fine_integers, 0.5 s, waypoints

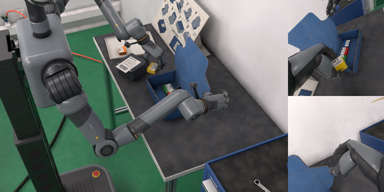R 674 -210 207, 37 80 -48, 90 -43 -2, 46, tips 17 15 123, 26 78 125, 6 78 125, -15 79 121. L 525 123 136, 0 0 -100, -70 71 0, 37, tips 16 -18 124, 26 -71 125, 6 -72 125, -14 -42 57. Base. Camera 51 -1138 1271, 22 67 -70, 94 -33 -2
67418,-20984,20660,-19548,-12197,-11496,4602,1651,1545,12337,2635,7783,12487,560,7810,12482,-1544,7871,12067,52454,12251,13608,11944,-29039,-25,3652,1637,-1841,12363,2575,-7133,12460,560,-7153,12465,-1352,-4241,5656,0,0,0

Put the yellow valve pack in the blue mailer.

67402,-20975,20661,-19537,-12204,-11498,4588,1661,1563,12335,2625,7771,12489,560,7768,12478,-1536,7889,12069,53037,2011,12461,3462,-31184,-21,2189,1838,-3730,12023,2484,-6134,12252,560,-6264,12217,-1328,-4165,5698,3,4,1
